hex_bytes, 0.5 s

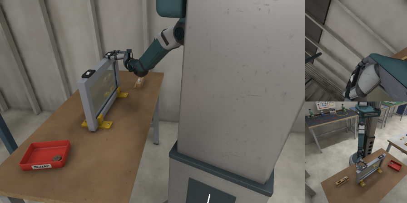R -241 347 1054, -98 -7 21, 21 1 98, 48, tips 17 3 124, 16 89 125, 6 43 69. Base. Camera 1343, -1 53 85, 100 2 0

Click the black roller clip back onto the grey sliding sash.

82E7F6805800800800A8480F80180A800800800800800800800800800
